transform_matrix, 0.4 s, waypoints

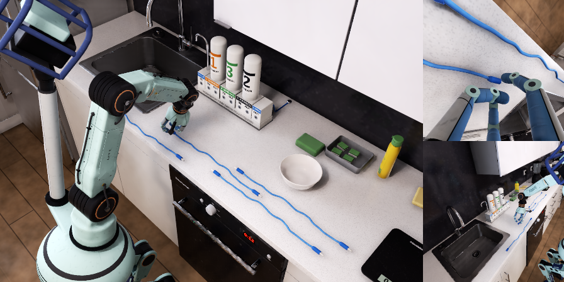R 376 188 938, -6 34 -94, -16 93 34, 30, tips 0 20 121, 21 12 147, -21 12 147. Base. Camera -201 -886 2080, 41 58 -71, 81 -58 0
matrix: -0.985 -0.162 -0.055 0.376 -0.171 0.926 0.335 0.188 -0.003 0.340 -0.940 0.938; gripper: 0.030; thumb: 0.000 0.020 0.121; index: 0.021 0.012 0.147; middle: -0.021 0.012 0.147
base: 0.000 0.000 0.000

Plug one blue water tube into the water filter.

matrix: -0.985 -0.162 -0.055 0.376 -0.171 0.926 0.336 0.187 -0.003 0.340 -0.940 0.921; gripper: 0.029; thumb: 0.000 0.020 0.122; index: 0.021 0.013 0.147; middle: -0.022 0.013 0.147
